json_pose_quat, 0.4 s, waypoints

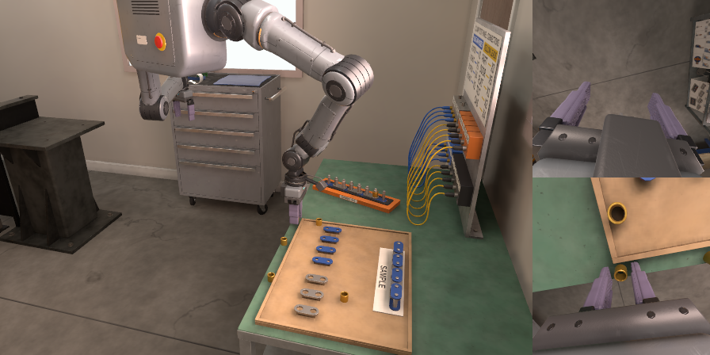R 154 -339 860, 0 0 -100, -91 -42 0, 32. L 361 501 1008, 0 0 -100, 0 -100 0, 94. Base. Camera -777 -1092 1539, 66 63 -41, 68 -73 -2
{"right": {"position": [0.154, -0.339, 0.860], "rotation": [0.001, -0.842, 0.540, 0.000], "gripper": 0.032}, "left": {"position": [0.361, 0.501, 1.008], "rotation": [0.000, -1.000, 0.000, 0.000], "gripper": 0.094}, "base": [0.000, 0.000, 0.000]}

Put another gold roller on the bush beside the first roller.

{"right": {"position": [0.154, -0.339, 0.858], "gripper": 0.000}, "left": {"position": [0.361, 0.500, 1.008]}}
